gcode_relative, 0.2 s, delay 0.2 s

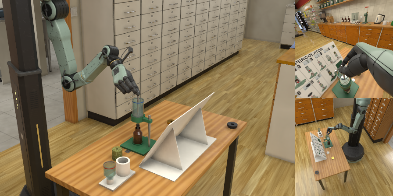R 275 -517 295, 46 -48 -75, -70 -72 3, 0, tips 20 44 149, 22 66 150, 8 54 76, -14 52 68. Base. Camera -514 -1782 884, 52 77 -38, 83 -55 2

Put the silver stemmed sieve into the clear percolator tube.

G91 G1 X0.2 Y-0.2 Z-2.1
